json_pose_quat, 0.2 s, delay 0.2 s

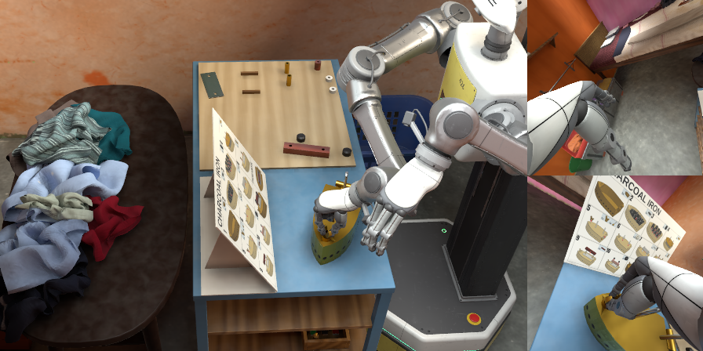R 502 311 109, 0 -1 -100, 91 -42 1, 0, tips 17 39 134, 19 58 136, 7 49 68, -11 46 60. L 460 603 467, 0 0 -100, -77 -64 0, 104, tips 9 10 133, 25 -112 135, 7 -113 135, -11 -113 131. Base. Camera 797 1433 1446, -8 -70 -71, -100 8 3
{"right": {"position": [0.502, 0.311, 0.109], "rotation": [0.005, 0.842, 0.539, -0.002], "gripper": 0.000, "thumb": [0.017, 0.039, 0.134], "index": [0.019, 0.058, 0.136], "middle": [0.007, 0.049, 0.068], "ring": [-0.011, 0.046, 0.060]}, "left": {"position": [0.460, 0.603, 0.467], "rotation": [0.001, 0.905, -0.425, -0.002], "gripper": 0.104, "thumb": [0.009, 0.010, 0.133], "index": [0.025, -0.112, 0.135], "middle": [0.007, -0.113, 0.135], "ring": [-0.011, -0.113, 0.131]}, "base": [0.000, 0.000, 0.000]}

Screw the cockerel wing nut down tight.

{"right": {"position": [0.502, 0.313, 0.109], "rotation": [0.006, 0.858, 0.513, -0.003], "thumb": [0.016, 0.037, 0.134], "index": [0.020, 0.059, 0.136]}}
